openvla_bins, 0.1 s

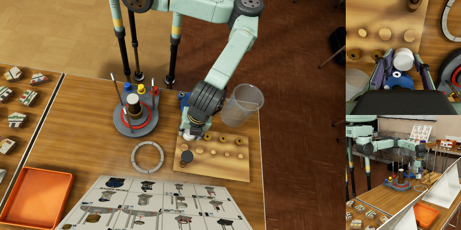R 61 63 701, -8 43 90, -99 -10 -4, 49. Base. Camera 1457, 8 -42 -90

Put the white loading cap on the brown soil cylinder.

129 123 118 128 128 128 95 128 128 128
